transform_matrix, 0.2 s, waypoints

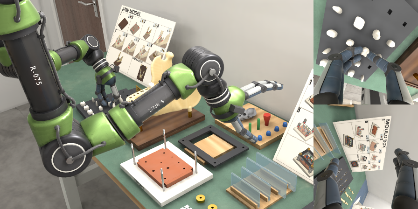R 586 -334 261, 86 -18 -48, 49 -1 87, 126, tips 0 -75 146, 12 74 147, -12 74 147. L 492 367 41, 0 0 -100, 33 -94 0, 11, tips 0 12 145, 12 -15 146, -12 -18 147. Base. Camera -93 -938 809, 45 74 -49, 82 -57 -10
right matrix: 0.157 0.488 0.858 0.586 0.984 -0.006 -0.176 -0.334 -0.081 0.873 -0.482 0.261; gripper: 0.126; thumb: 0.000 -0.075 0.146; index: 0.012 0.074 0.147; middle: -0.012 0.074 0.147
left matrix: 0.943 0.332 -0.001 0.492 0.332 -0.943 0.003 0.367 0.000 -0.003 -1.000 0.041; gripper: 0.011; thumb: 0.000 0.012 0.145; index: 0.012 -0.015 0.146; middle: -0.012 -0.018 0.147
base: 0.000 0.000 0.000

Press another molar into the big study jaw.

right matrix: 0.151 0.493 0.857 0.586 0.986 -0.009 -0.168 -0.334 -0.075 0.870 -0.488 0.261
left matrix: 0.943 0.334 -0.005 0.492 0.334 -0.943 0.005 0.363 -0.003 -0.006 -1.000 0.067; gripper: 0.000; thumb: 0.000 0.005 0.142; index: 0.012 -0.006 0.143; middle: -0.012 -0.020 0.147
